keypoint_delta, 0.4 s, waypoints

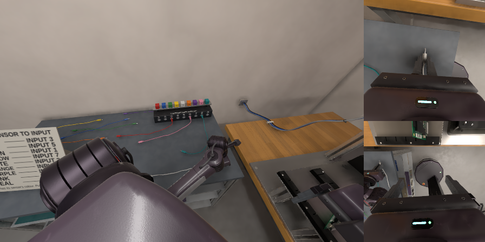R 299 346 14, 0 100 0, 24 0 -97, 110. L 222 628 308, 34 94 7, 19 0 -98, 11. Base. Head 42 45. Camera 1464, 0 71 70, 100 0 0

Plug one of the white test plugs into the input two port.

R500500500500500500500500500 L498490497500500519504499497 B500500500
